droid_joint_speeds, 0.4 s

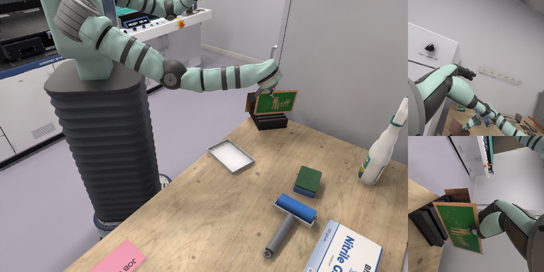R joints 53 18 16 44 85 -97 -89, 647 -226 147, 56 15 -81, -13 99 9, 0, tips 13 33 104, 17 42 105, 5 42 105. L joints 54 36 -16 92 126 -55 38, 502 40 494, -31 -93 -20, -83 37 -41, 81, tips 13 10 103, 18 -89 104, 3 -89 105. Torso joints 400. Camera 304 -1065 635, 8 78 -62, 99 -10 0

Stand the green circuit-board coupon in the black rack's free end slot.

[-0.05, -0.03, -0.02, -0.03, -0.07, 0.12, -0.15, 1.00, 0.000, 0.000, 0.000, 0.000, 0.000, 0.000, 0.000, 0.000, 0.000, 0.00, 0.00, 0.00, 0.00, 0.00, 0.00, 0.00, 0.00, 0.000, 0.000, 0.000, 0.000, 0.000, 0.000, 0.000, 0.000, 0.000, 0.000]
